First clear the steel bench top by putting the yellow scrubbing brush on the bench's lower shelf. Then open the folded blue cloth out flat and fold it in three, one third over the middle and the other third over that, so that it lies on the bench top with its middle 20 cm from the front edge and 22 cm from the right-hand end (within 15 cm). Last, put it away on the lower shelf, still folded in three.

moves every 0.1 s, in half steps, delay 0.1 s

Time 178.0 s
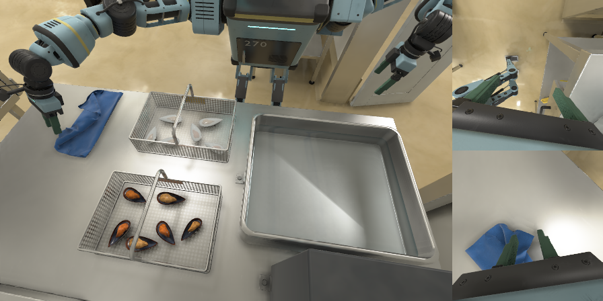C558 R358643363478594474426501567040e418593437 L643641412479598507466500406110e686575477

R501524504
R500528502
R500526502
R500516500
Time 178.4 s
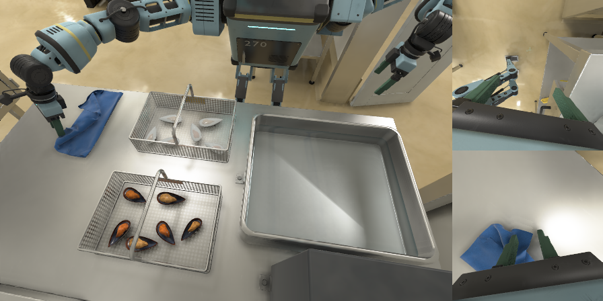C558 R358648364478595478429500571040e419595435 L643641412479598507466500406110e686575477

R500506500
hold
hold
R502504498500500500491
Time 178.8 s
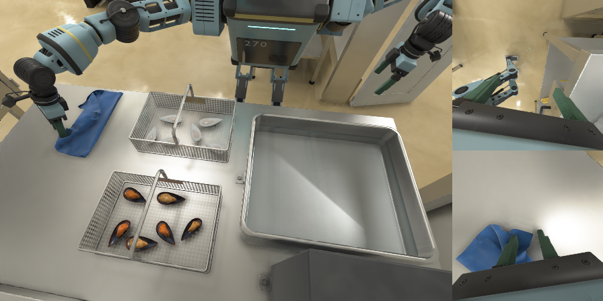C558 R358649363479595478429501571040e418596436 L643641412479598507466500406110e686575477

R505504495500500500482
R506504493
R506504493502500500490
R506504491502498500490
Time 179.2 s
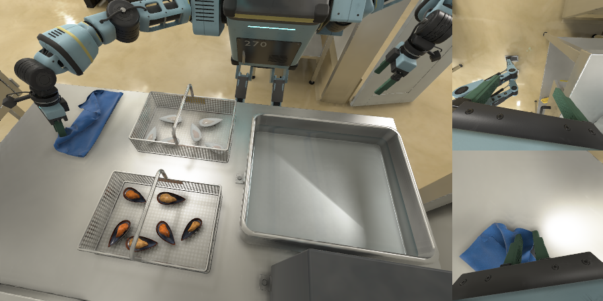C558 R359649362479595477429501571015e418595436 L643641412479598507466500406110e686575477

R506502493500500500494
R508500494500500500494
R505498495
hold
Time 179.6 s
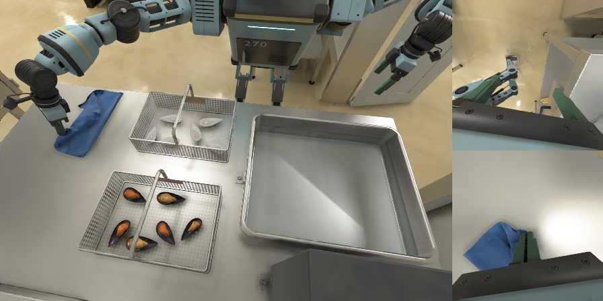C558 R361649361478595478429500570002e419595435 L643641412479598507466500406110e686575477

R502496498
R500488498
R500482500
R500486500
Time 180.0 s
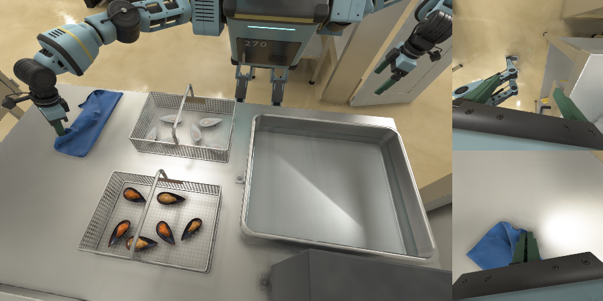C558 R361647361479595478429500570002e419595434 L643641412479598507466500406110e686575477

hold
hold
hold
R508482494497500512500
R515466487493498523500
